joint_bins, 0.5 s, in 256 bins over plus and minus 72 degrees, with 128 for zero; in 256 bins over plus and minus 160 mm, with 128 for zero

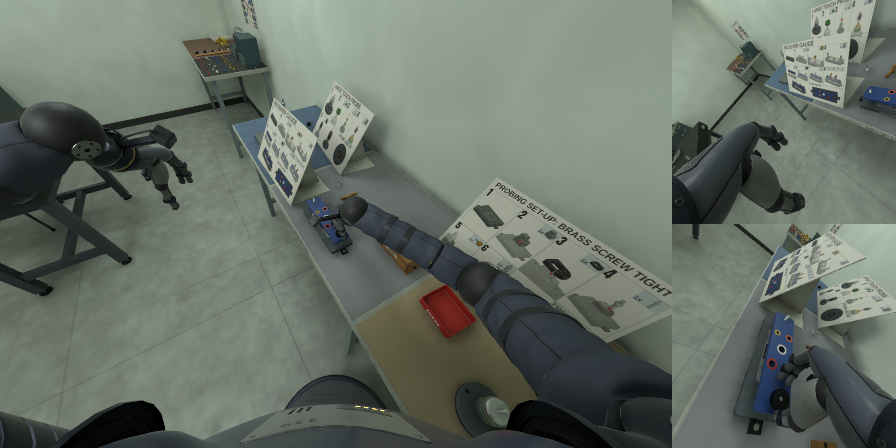R joints 48 15 -63 81 24 -67 43, 606 -9 77, -1 -1 -100, 96 26 -1, 36, tips 5 17 124, 23 69 125, 6 68 125, -10 40 66, -21 39 60. L joints 79 75 -67 116 65 -78 50, 519 358 334, 0 0 -100, -99 -17 0, 73, tips 15 -3 125, 24 -91 126, 6 -91 126, -10 -40 66, -21 -39 59. Torso joints 821. Base. Head 0 50. Camera 128 -2 678, 64 0 -77, 0 -100 0

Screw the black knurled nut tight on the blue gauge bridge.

126 135 129 136 129 127 128 78 128 128 128 128 128 128 128 128 129 128 128 128 128 128 128 128 128 128 128 128 128 128 195 128 128 128 128 128 128 128 128 128 128 128 128 128 128 128 128 128 128 128 128 128
